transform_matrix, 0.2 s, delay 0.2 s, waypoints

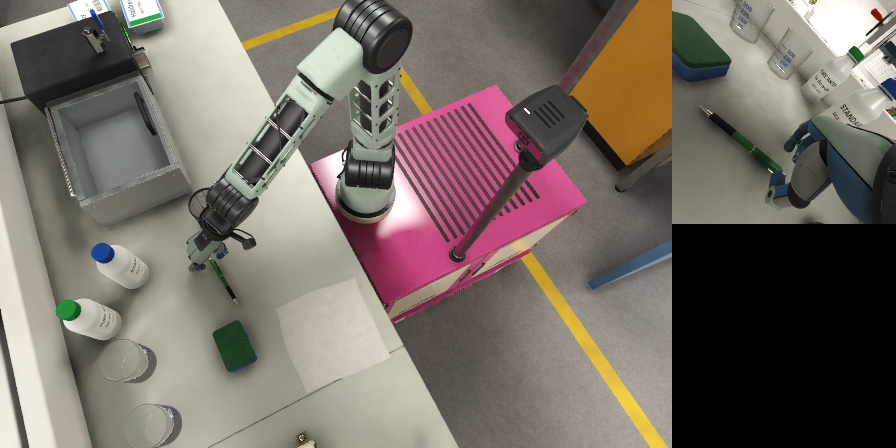R 742 37 21, 0 0 -100, 99 14 0, 18, tips 14 18 90, 14 61 92, 6 36 62, -8 34 55, -18 33 50. Camera 631 453 1027, -18 -34 -92, -90 44 1
matrix: -0.138 0.990 0.001 0.742 0.990 0.138 -0.002 0.037 -0.002 0.000 -1.000 0.021; gripper: 0.018; thumb: 0.014 0.018 0.090; index: 0.014 0.061 0.092; middle: 0.006 0.036 0.062; ring: -0.008 0.034 0.055; little: -0.018 0.033 0.050

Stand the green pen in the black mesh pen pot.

matrix: -0.138 0.990 0.000 0.742 0.990 0.138 -0.003 0.040 -0.003 -0.001 -1.000 0.011; gripper: 0.017; thumb: 0.014 0.018 0.091; ring: -0.009 0.034 0.055
